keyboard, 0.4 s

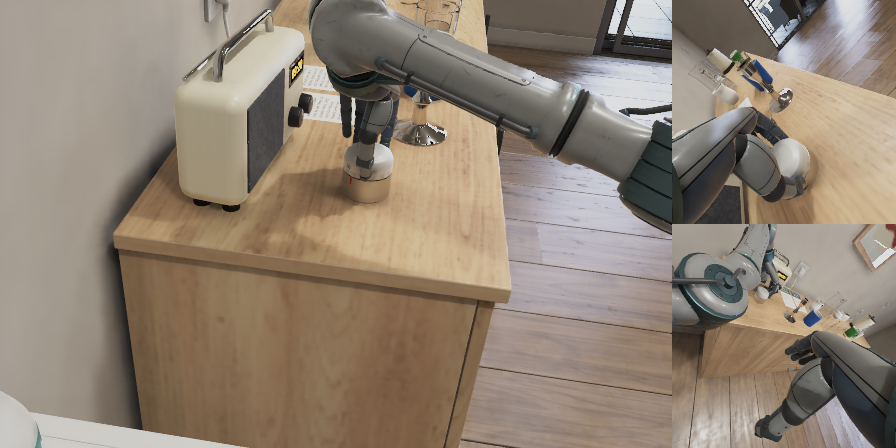R 473 275 589, 0 100 0, -67 0 75, 93, tips 15 -10 122, 21 103 119, 4 105 123, -13 105 119, -28 101 98. L 73 416 772, -1 100 0, -31 -1 -95, 55, tips 17 -11 123, 21 -80 123, 4 -82 123, -13 -75 120, -28 -74 108. Camera 470, 4 56 83, 100 -6 0

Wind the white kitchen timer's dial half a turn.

L> f1 s1 e15 x15 thumb -1 -5 -1 index -1 2 0 middle 1 2 0
